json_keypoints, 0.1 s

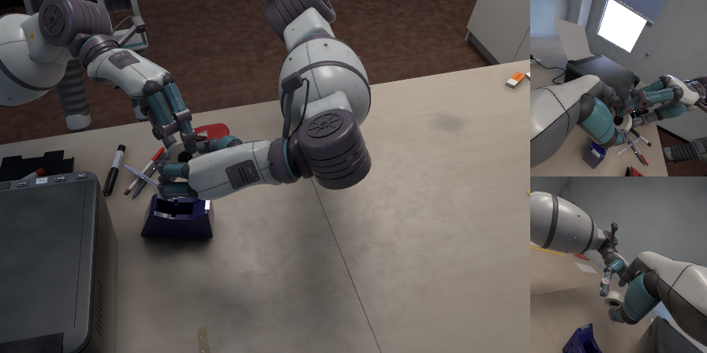R 584 181 230, 51 27 -82, 71 40 58, 31, tips 22 25 153, 22 98 155, 8 54 92. L 610 189 212, -75 -40 -53, -47 88 1, 44, tips 22 -24 153, 34 -89 155, 8 -88 154. Camera 1114 191 764, -62 16 -77, 24 97 1
{"right": {"points": [522.6, 148.0, 327.7, 565.4, 170.7, 214.9, 602.0, 191.0, 244.6], "thumb": [21.5, 24.6, 153.0], "index": [21.8, 98.3, 154.6], "middle": [8.4, 54.3, 92.1]}, "left": {"points": [699.8, 236.4, 275.9, 594.9, 217.1, 212.1, 625.2, 160.5, 211.8], "thumb": [22.0, -23.9, 153.4], "index": [33.6, -89.1, 154.8], "middle": [8.3, -87.8, 154.3]}}

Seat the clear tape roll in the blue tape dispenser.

{"right": {"points": [522.6, 148.3, 329.5, 566.2, 171.2, 217.4, 600.9, 190.4, 245.4], "thumb": [21.7, 26.6, 152.9], "index": [21.3, 94.6, 154.6], "middle": [8.4, 54.4, 93.5]}, "left": {"points": [699.8, 236.2, 275.8, 598.4, 210.4, 211.9, 621.8, 166.7, 211.7], "thumb": [23.5, -43.0, 150.1], "index": [32.6, -78.6, 152.7], "middle": [8.2, -78.1, 151.3]}}
